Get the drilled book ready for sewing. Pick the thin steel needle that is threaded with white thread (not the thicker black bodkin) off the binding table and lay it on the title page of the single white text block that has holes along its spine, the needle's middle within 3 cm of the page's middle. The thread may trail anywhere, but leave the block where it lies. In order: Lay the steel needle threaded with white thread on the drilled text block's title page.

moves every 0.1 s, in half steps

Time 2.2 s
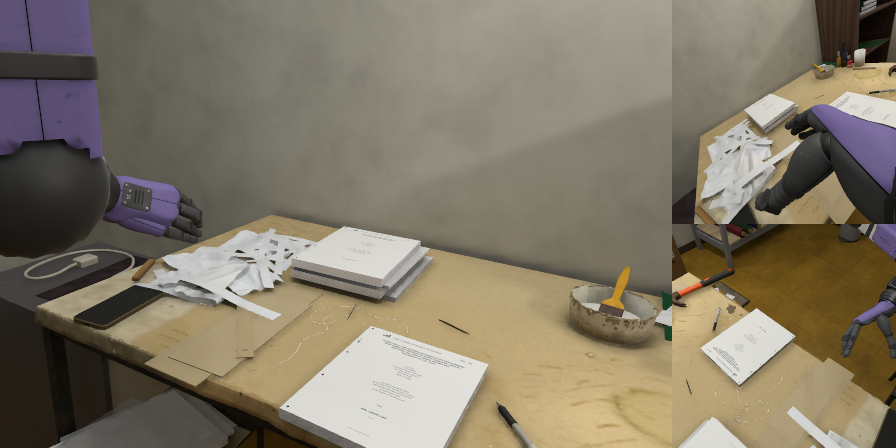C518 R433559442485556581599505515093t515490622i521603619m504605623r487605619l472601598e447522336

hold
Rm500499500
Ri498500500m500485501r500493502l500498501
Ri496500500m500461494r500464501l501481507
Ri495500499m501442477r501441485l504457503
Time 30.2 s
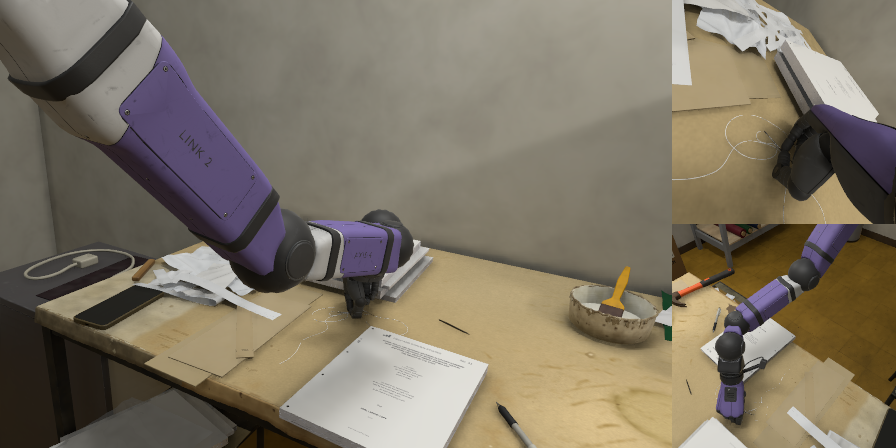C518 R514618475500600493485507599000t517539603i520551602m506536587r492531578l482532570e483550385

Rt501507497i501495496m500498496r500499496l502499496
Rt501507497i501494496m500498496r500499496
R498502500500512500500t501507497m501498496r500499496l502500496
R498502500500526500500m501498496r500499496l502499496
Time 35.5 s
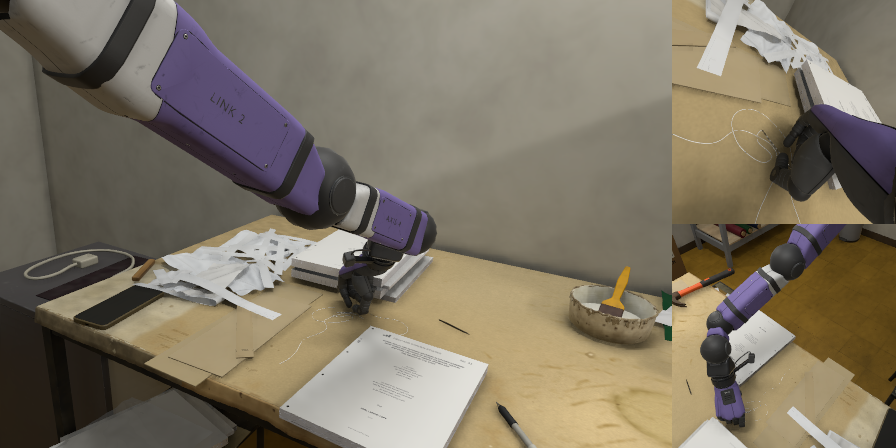C518 R515616477503600493453507588000t518535604i518561604m506536587r492532578l482532570e495534395

R502510498
R498512498
R498510500
hold
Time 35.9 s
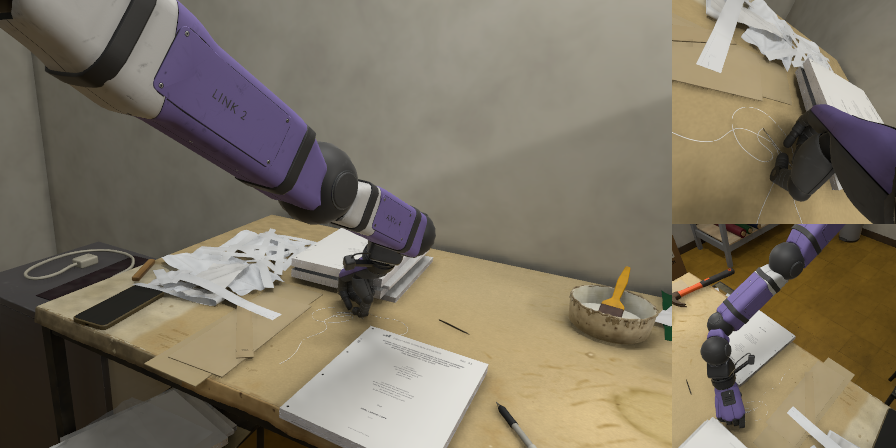C518 R515618477503600494453507588000t518535604i519559603m506536587r492532578l482532570e495533396

Ri500503502
Ri499503503
Ri499504503
Rt500505500i500497501
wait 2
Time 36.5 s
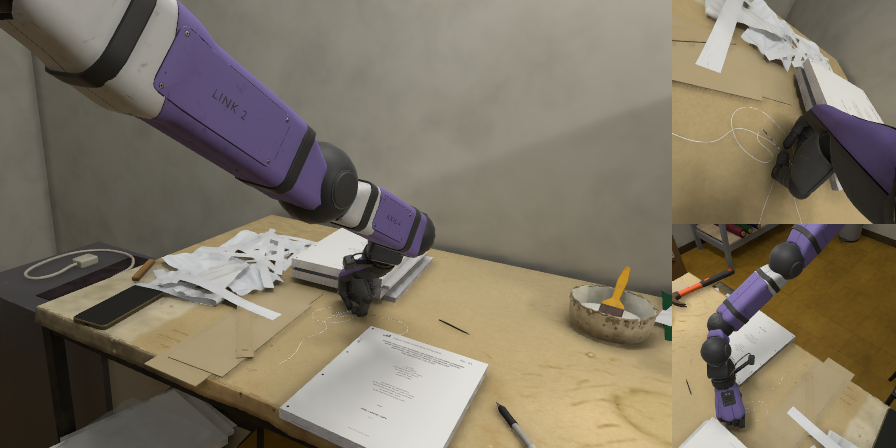C518 R515618477503600494453507588000t518538604i519557603m506536587r492532578l482532570e495533396

Rt500503500i500497500
Ri500496500
hold
Rt500502501i501496500
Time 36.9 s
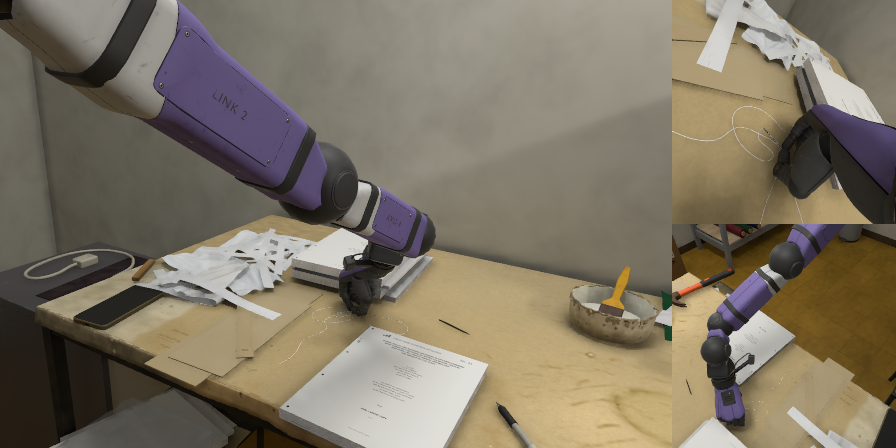C518 R515618477503600494453507588000t518541603i520553602m506536587r492532578l482532570e495533396

Ri501496499
hold
Rt500502501
hold
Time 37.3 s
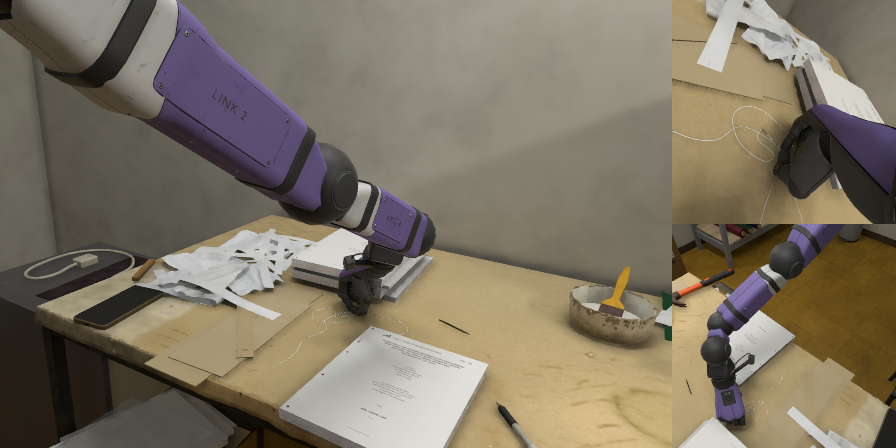C518 R515618477503600494453507588000t518541604i520552603m506536587r492532578l482532570e495533396

Rt500503501
Rt500499499m500500499
Rt500502498i500495497m500499497r500499497l501500498
Rt501505496i501493494m500498496r500499496l501499496
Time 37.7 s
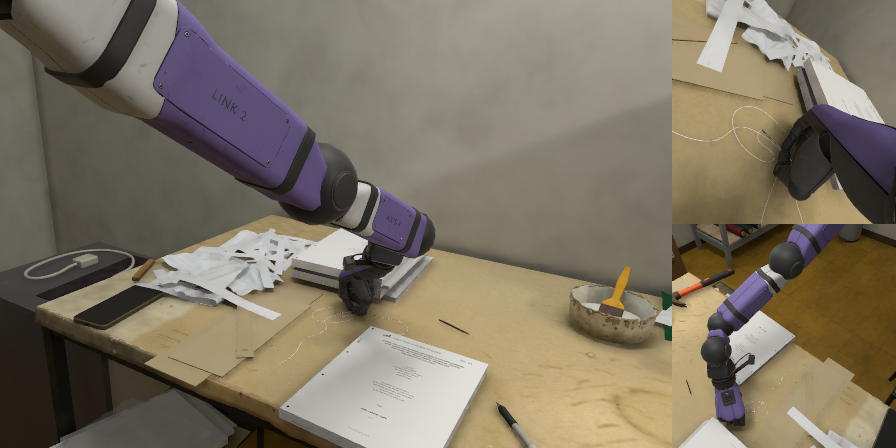C518 R515618477503600494453507588000t517540603i520551602m506536585r492531577l482532569e495533396

R498502498t501507497i501493495m500498496
R498494498m500498496r500499496l501499496
R498490500t500503499i500497498m500498496r500499496l501499496
R500490500m500499496r500499496
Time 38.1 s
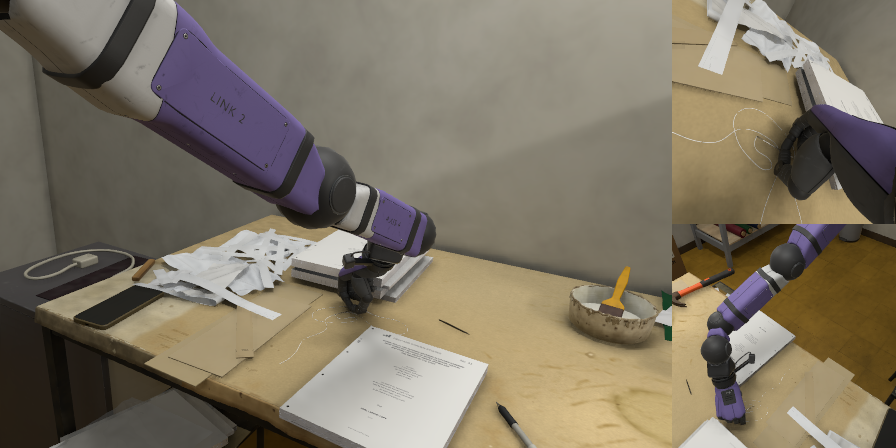C518 R515617477503600493453507588000t517541603i521550601m506534581r492530573l483531565e495534395

R500492502t501503499m500499497r500499496
R500494500t501504498m500500498r500500496
R502492500i500498498m500500497
R502488500t502506497i501497498r500500497l500501499
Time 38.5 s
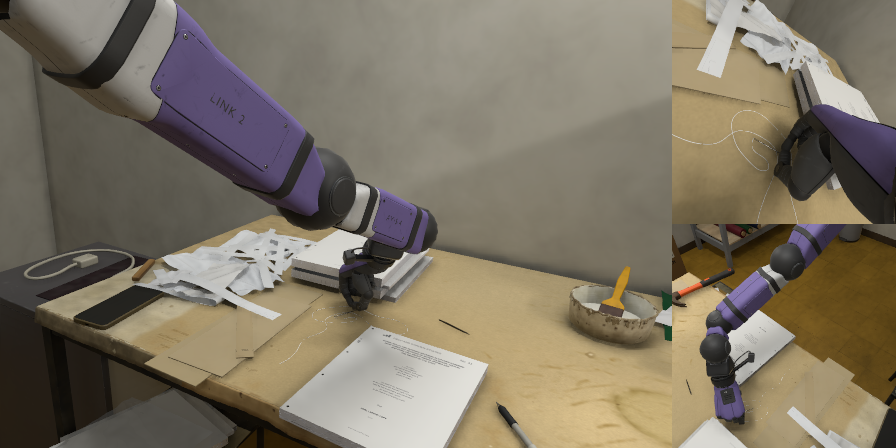C518 R515615477503600493453507588000t517540603i520550601m506533577r492530570l483530562e495534395

R500484500m500500497r500500496l501501498
R498484500t502507496i501496497m500500497r500499496
R500486500i500495496m500500496r500499496l501500498
Rm500499496r500500496l500500498
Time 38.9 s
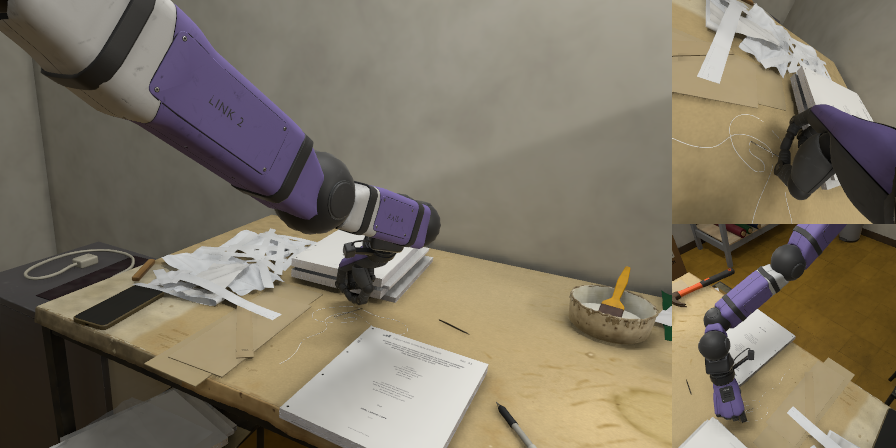C518 R515612477503600493453507588000t517541603i521550601m507533573r492529567l483531559e494535394

hold
Rm500500498r499500497l500500499
hold
R500500500500504500500i500496497r500500499l500500501
R498504500500512500500t501500500i499501500m500501506r500500503l500501503
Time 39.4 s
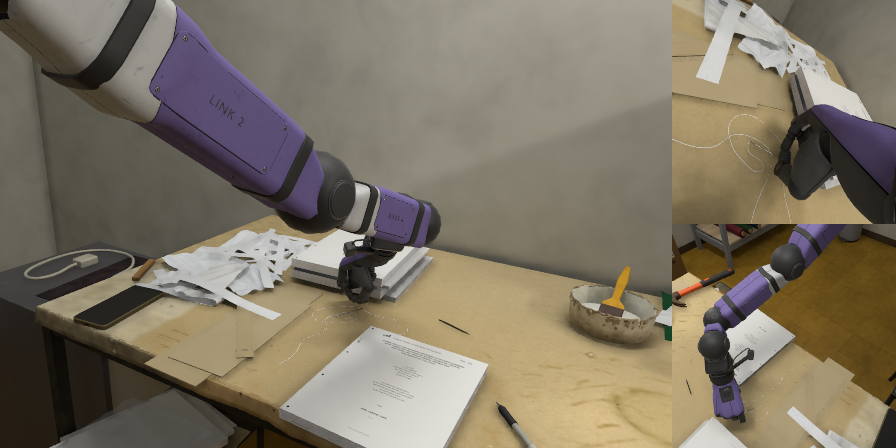C518 R515612477503600493454507589000t517541603i521550601m507533571r492529564l482531557e494536394

R495510497498522500500t500494501i498508503m500502509r500501506l501499508
R495514497496530499500t500492501i498512503m500503514r499502512l500501512
R496512499496530499500i498510503m500501508
R498508502498528500500m500502506r499502507
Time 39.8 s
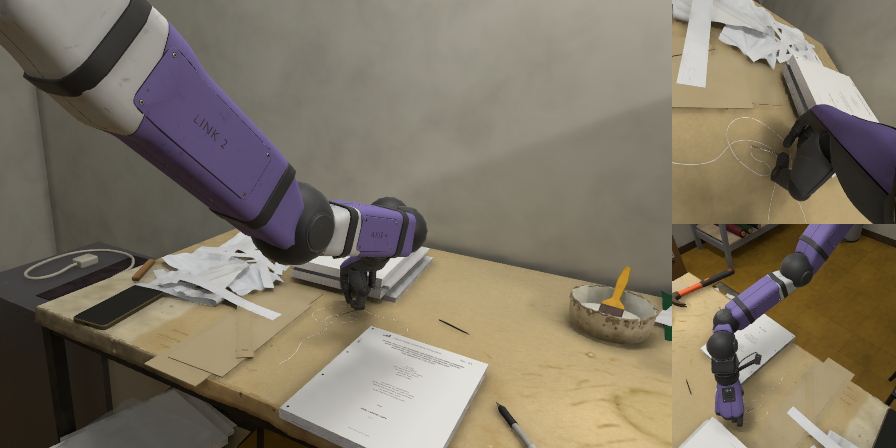C518 R514614476502600491472509596000t517535604i519561604m507535583r491531576l482531567e488544390

R498508500498524498500t500498500m500501503
R498512498498518498500m500501503l500501502
R500514500498512500500
R502512502
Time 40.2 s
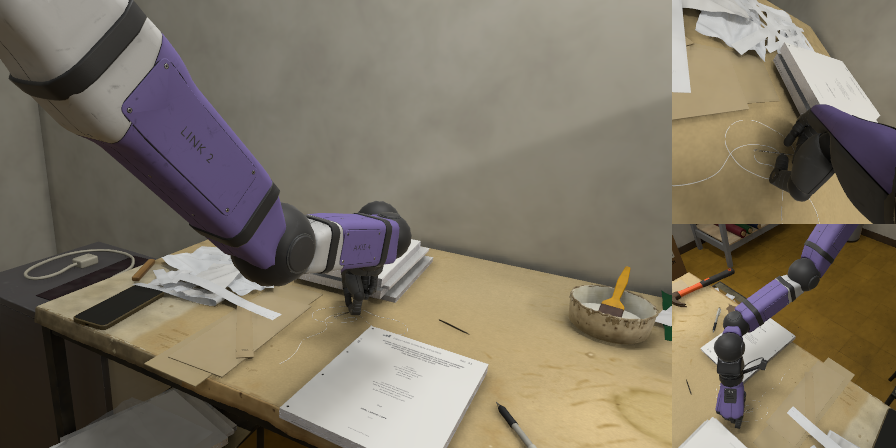C518 R514616476501599489486511598002t517533604i518563605m507536586r491532579l482532570e483549387

R500512500
R498512498
R499512496
R497512495500500500500
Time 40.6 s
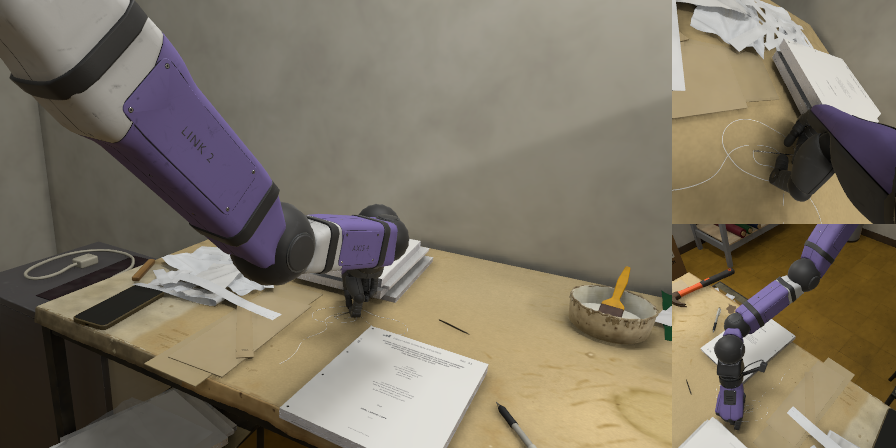C518 R514618477501599490487511599001t517533604i519561603m507536587r491532579l482532570e483549387

Ri499503502
R497510493
Ri499504503
Rt500505500i500498502
Ri500497501
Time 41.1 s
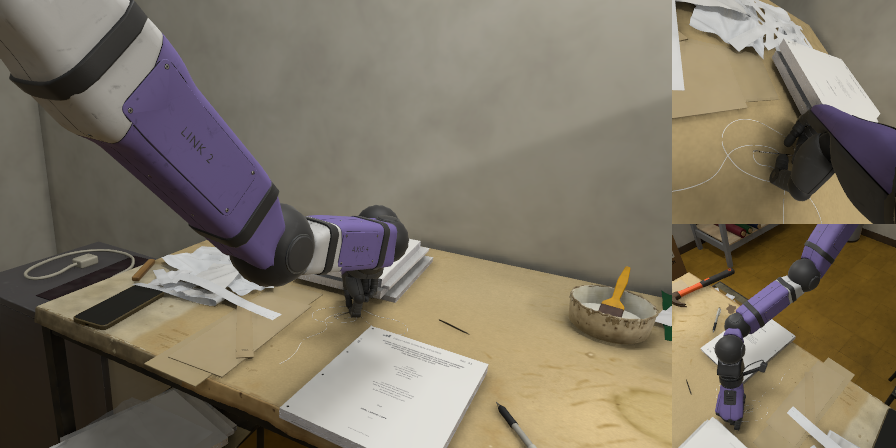C518 R514618477501600490487510599000t517535604i519560603m507536587r491532579l482532570e483549387

hold
Rt500503500i500497501
Ri500497501
Rt500502500i500497501
